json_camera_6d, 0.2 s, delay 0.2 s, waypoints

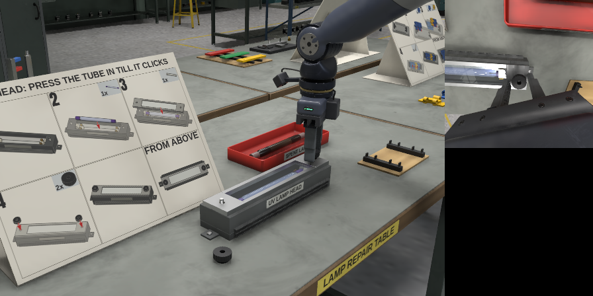R 184 7 1044, 1 93 37, 40 -34 85, 38. Base. Camera 1316, 0 -93 -37
{"arm": {"position": [0.184, 0.007, 1.044], "rotation": [-0.916, -0.143, 0.375, 0.401, -0.343, 0.850], "gripper": 0.038}, "base": [0.000, 0.000, 0.000]}

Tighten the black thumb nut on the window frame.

{"arm": {"position": [0.183, 0.006, 1.044], "rotation": [-0.955, -0.107, 0.276, 0.296, -0.356, 0.886], "gripper": 0.039}, "base": [0.000, 0.000, 0.000]}
